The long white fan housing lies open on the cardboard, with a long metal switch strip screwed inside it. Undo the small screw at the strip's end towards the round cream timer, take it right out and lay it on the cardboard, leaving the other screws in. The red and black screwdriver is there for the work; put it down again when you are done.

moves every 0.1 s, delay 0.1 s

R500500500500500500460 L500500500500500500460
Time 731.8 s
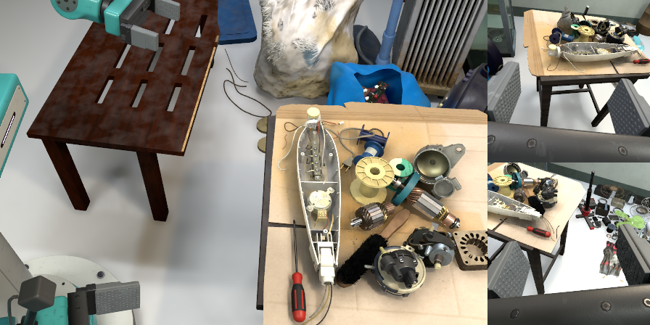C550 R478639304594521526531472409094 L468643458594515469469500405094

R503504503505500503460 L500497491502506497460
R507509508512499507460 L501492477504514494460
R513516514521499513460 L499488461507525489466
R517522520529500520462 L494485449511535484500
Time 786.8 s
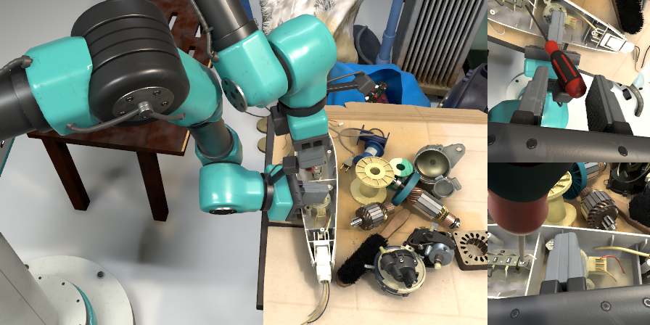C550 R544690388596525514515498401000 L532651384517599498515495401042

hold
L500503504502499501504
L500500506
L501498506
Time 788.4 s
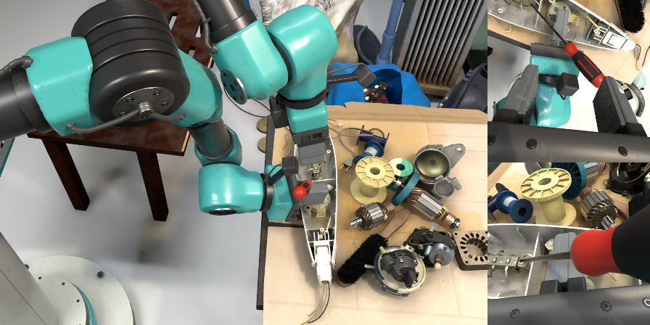C550 R544690388596524514515498401000 L531648385516599499516497401060

hold
hold
hold
hold
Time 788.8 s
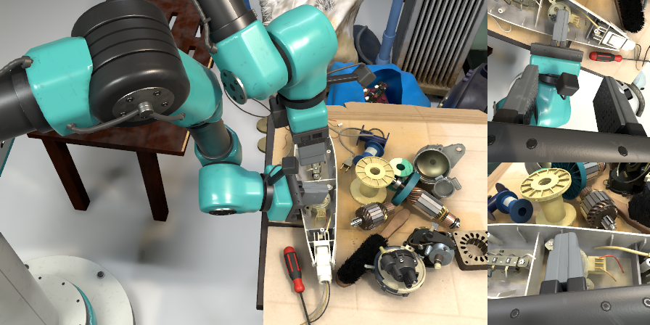C550 R544690388596524514515498401000 L531648385516599499516497401060

R500507499499500506500 L497497505500498501490
R502505500500500510500 L492492511499495503500
R503505500500500511500 L486487518499492505500
R503503500500500510500 L483484522499490506500
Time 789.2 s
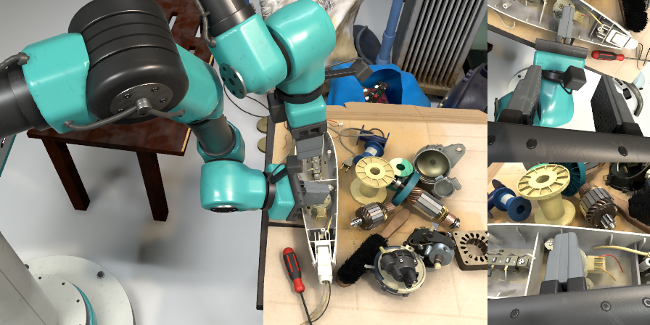C550 R544690388594531514515499401000 L529646387514599499520496402051

R501500500 L482482524499489506500
R499495500500500502530 L481482524499489506500
R495485498 L481482524499489507500
R492476495498500501500 L482482524499490507500
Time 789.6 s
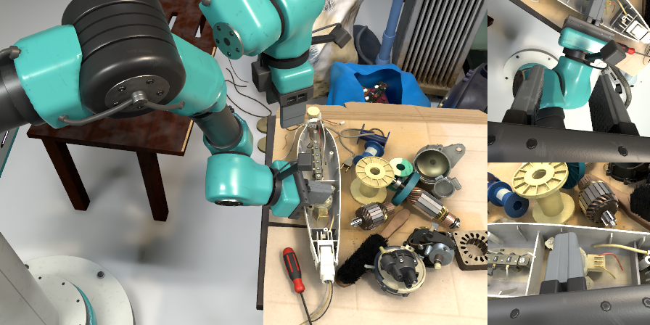C550 R545690388591539514515501401000 L521639397506600499535497407050

R491477485489502503500 L481482524499490507500
R492482474478504505500 L481482524499489507500
R493491469472504509500 L482482523499489507500
R493497470470503513500 L483483522499490506500
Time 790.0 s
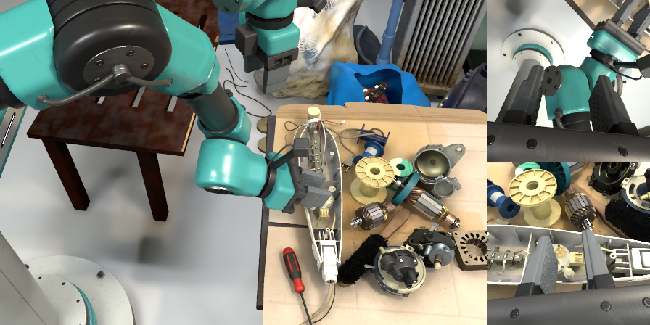C550 R541680381590544504512484402030 L512631408496600497550499414050

R491500474471500517500 L486486518499492505500
R489500478473498520500 L489490514500494504500
R488501481476495521500 L494494508500497503500
R488502482480493522500
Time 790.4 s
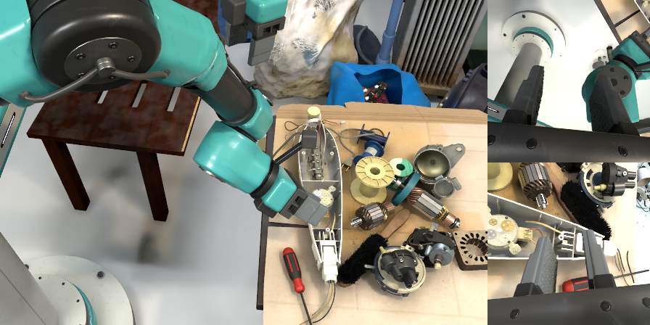C550 R537679369577560481520447417030 L506625416489599494561502421050

R488503482483491523500
R489503482485489524500
R489503480487486524500
R491503480491484524500
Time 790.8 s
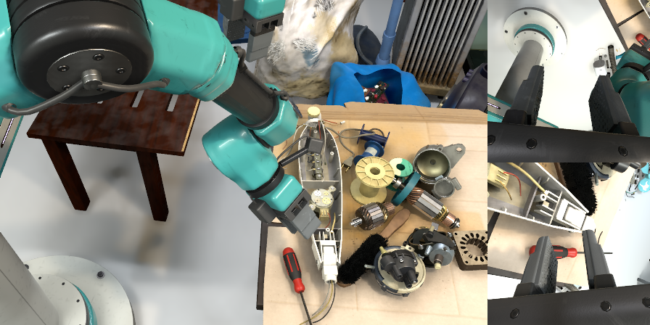C550 R531680362557577470550439439030 L505624416488599494561503421050

R493503480494483522500
R494504481497481521500
R494504483500479518500
R495504482502477516500
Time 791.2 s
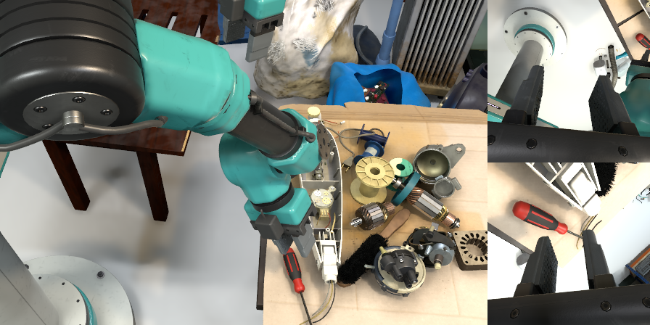C550 R528681353537589474582456463030 L505624416488599494561503421050

R496505481504475513500
R498505478506474509500
R499506478506475506500
R502508476506476503500
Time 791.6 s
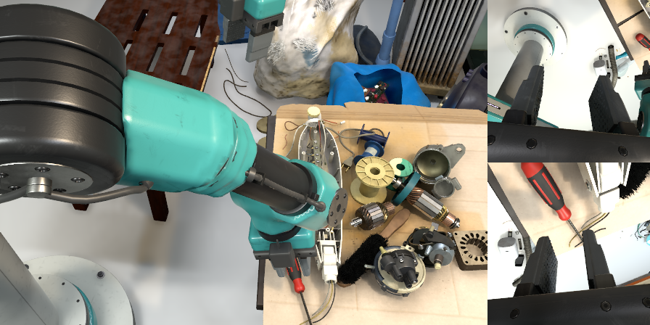C550 R526683345525596490597474495030 L505624416488599494561503421050

R506512479505481500500
R508520486503490499500
R507521493
R503511497500499500500
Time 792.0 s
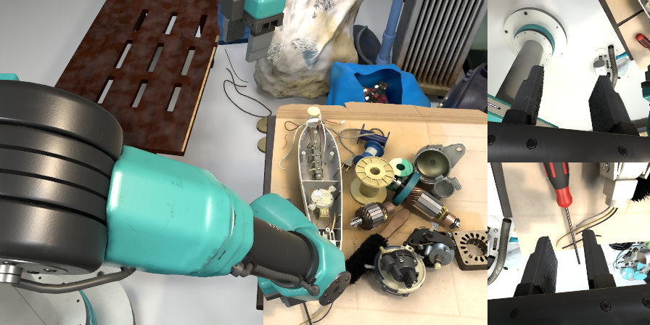C550 R528689337524597503595476520030 L505624416488599494561503421050

hold
hold
hold
R501504501501500500484
R503509502
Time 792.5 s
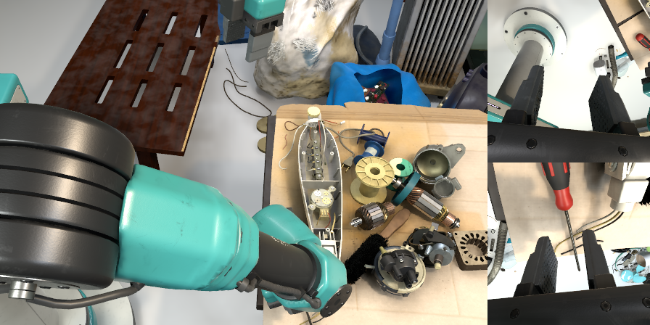C550 R529692336524597503595476521030 L505624416488599494561503421050

R504514503501500500500
R504516503501500500500
R503514502
R503510501
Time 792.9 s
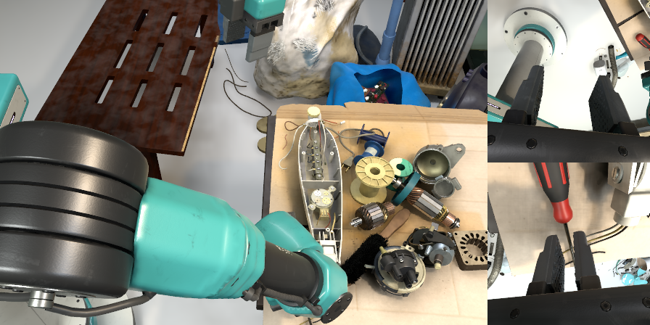C550 R530697337524597505595476520014 L505624416488599494561503421050

R502507500
R501504500
R501503500
hold
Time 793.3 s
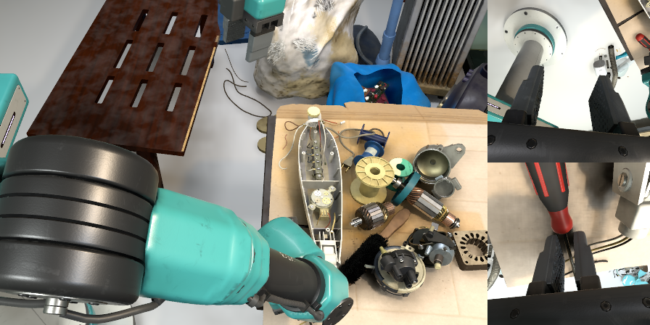C550 R531701337524597505595476520014 L505624416488599494561503421050

R500501500
R500501500500500500486
hold
R500500500
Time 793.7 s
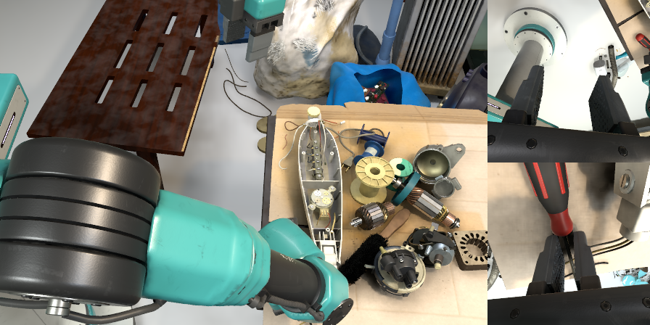C550 R531701337524597505595476520014 L505624416487599494561503421050

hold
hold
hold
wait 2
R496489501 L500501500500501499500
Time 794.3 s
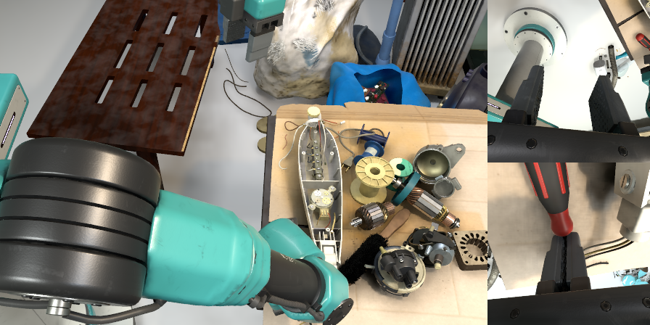C550 R531701337524597505595476520002 L505624416487599494561503421050

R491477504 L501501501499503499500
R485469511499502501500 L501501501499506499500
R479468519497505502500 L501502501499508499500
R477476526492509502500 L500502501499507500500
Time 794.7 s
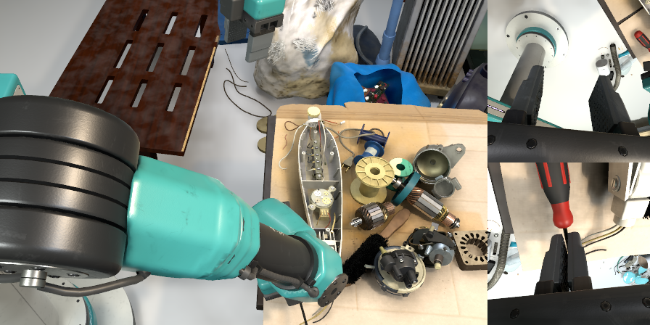C550 R526691341523597503595476518004 L506625417489599494556501417050

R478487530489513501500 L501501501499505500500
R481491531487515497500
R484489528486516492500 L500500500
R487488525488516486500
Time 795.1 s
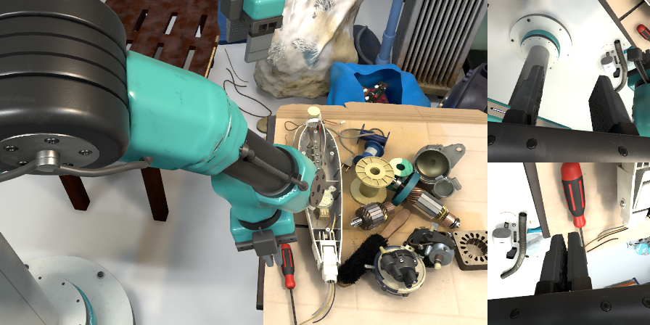C550 R517684353525595483597476503004 L506625417488599494551500414050

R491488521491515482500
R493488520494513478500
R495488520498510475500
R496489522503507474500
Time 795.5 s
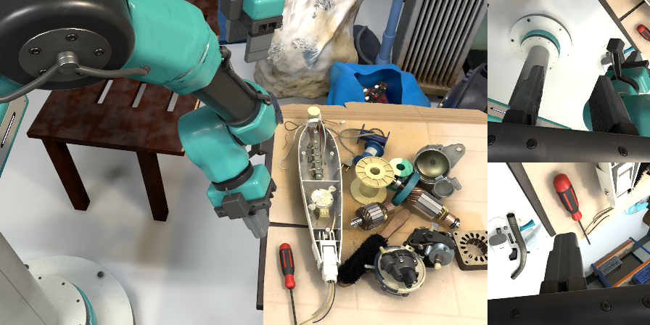C550 R513679363545582466585448488000 L506625417488599494551500414050

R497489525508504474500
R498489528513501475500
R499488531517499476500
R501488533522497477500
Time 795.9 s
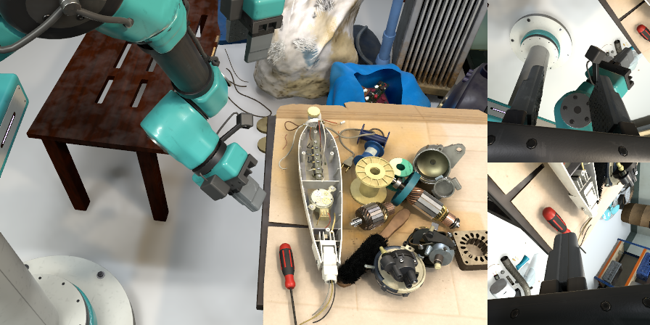C550 R512674374572565475559424473000 L506625417488599494551500414050

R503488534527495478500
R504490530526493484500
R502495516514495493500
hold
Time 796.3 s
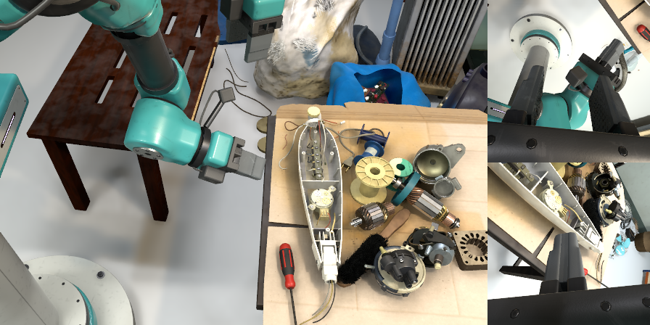C550 R513669387588548501542425449000 L506625417488599494551500414050

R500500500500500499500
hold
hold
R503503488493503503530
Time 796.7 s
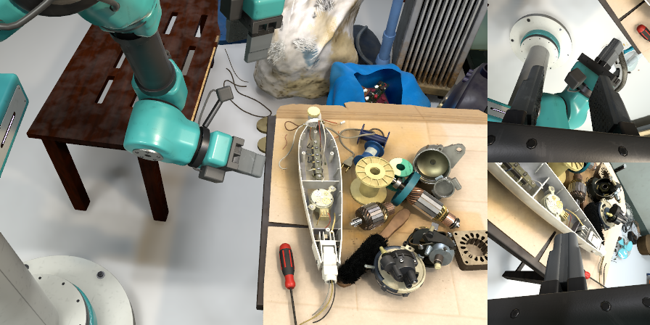C550 R513669387588547502541425449000 L506625417488599494551500414050

R505506475486506507500
R505509464480507513500
R504511460476507518500
R503512463478506522500
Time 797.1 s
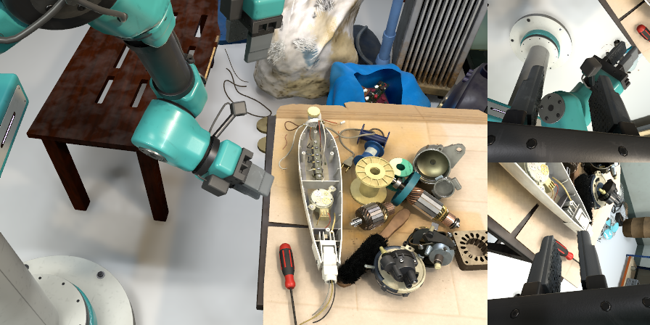C550 R515672375580557482548420464025 L506625417488599494551500414050

R500512469482504525500
R499511476488500527500
R500510480493498528500
R500510482498495527500
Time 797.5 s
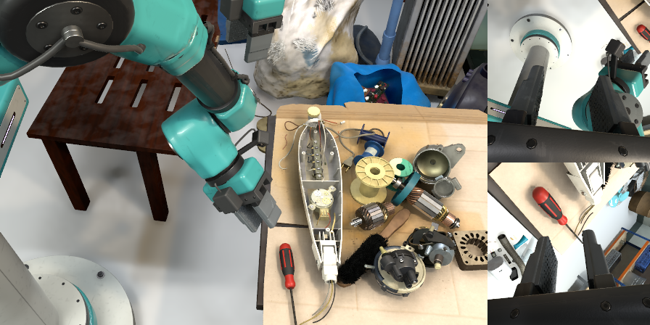C550 R515677362554576463575437480030 L506625417488599494551500414050

R500511482502492526500
R502511481506489523500
R504511480510488520500
R507509477513487516500
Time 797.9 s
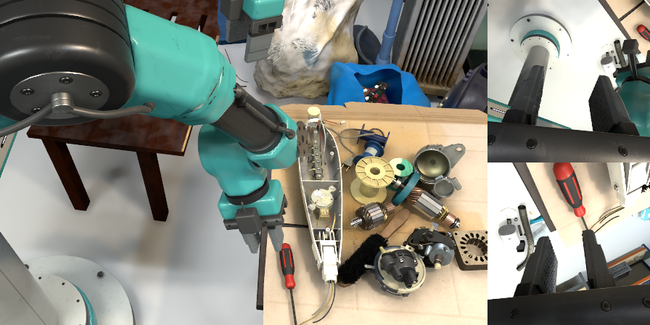C550 R516682354527592472595470490030 L506625417488599494551500414050

R510508473515486512500
R514509470514487506500
R518510468513489502500
R516515476508493500500
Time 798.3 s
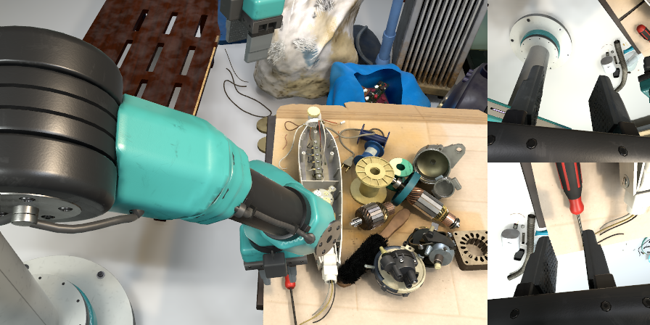C550 R521686343515599495599485505030 L506625417488599494551500414050

R512520484
R506515494501499500500
hold
hold
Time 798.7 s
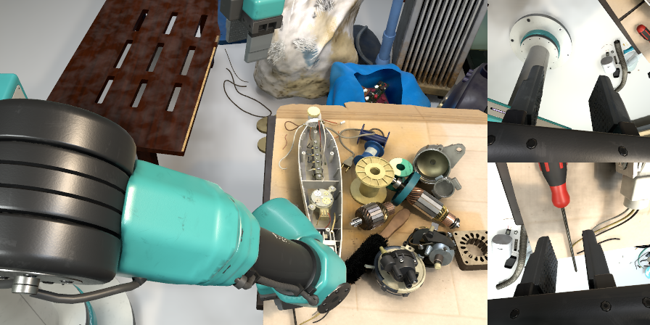C550 R525692337515599501598485508030 L506625417488599494551500414050

hold
R500504499500501500484
R501509499
R502514499500501500500
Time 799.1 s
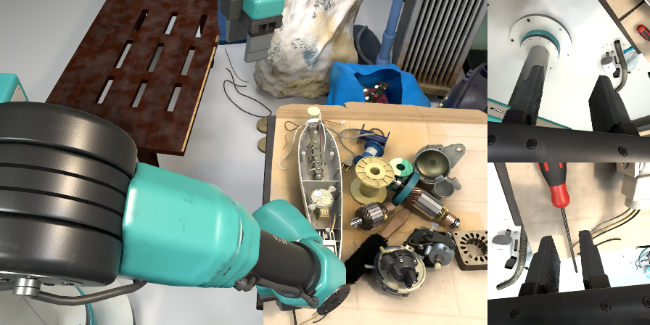C550 R525693337515599501599485508019 L506625417488599494551500414050

R502517499
R501515499
R501510499
R501506500
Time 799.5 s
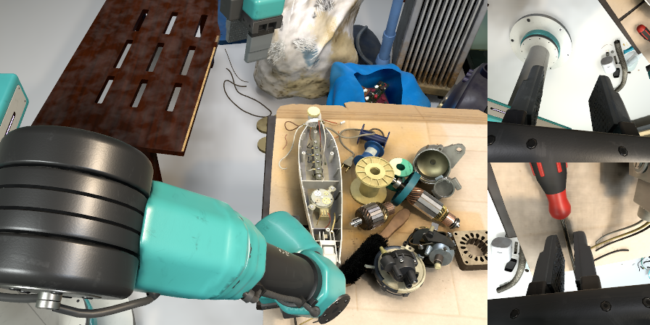C550 R526699336515599501599485507014 L506625417488599494551500414050

R501502500
hold
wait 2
R500501500
R500502500
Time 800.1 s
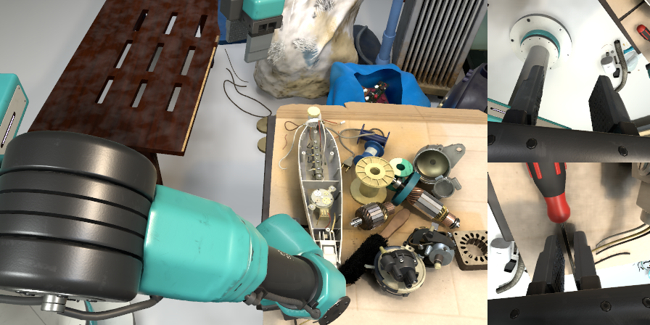C550 R526700336515599501599485507014 L506625417488599494551500414050

R500503500
R501503500
R501503500
R500503500
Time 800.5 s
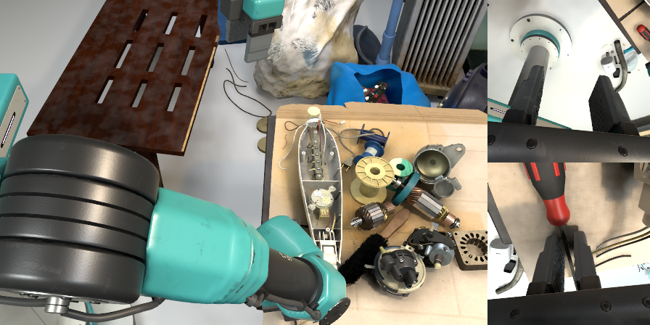C550 R527702336515599501599485507014 L506625417488599494551500414050

R500503500
R500500500
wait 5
R500500500500501499486
hold
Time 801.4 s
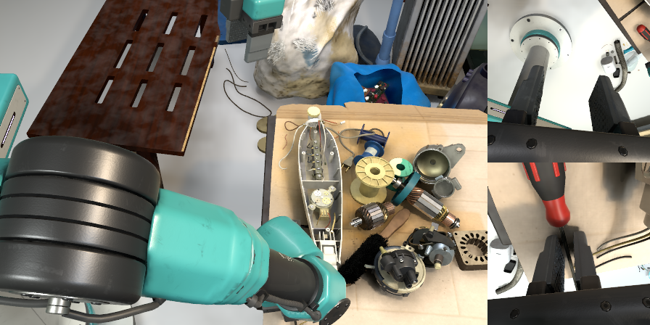C550 R527702336515599501599485507014 L506625417488599494551500414050

hold
hold
hold
hold
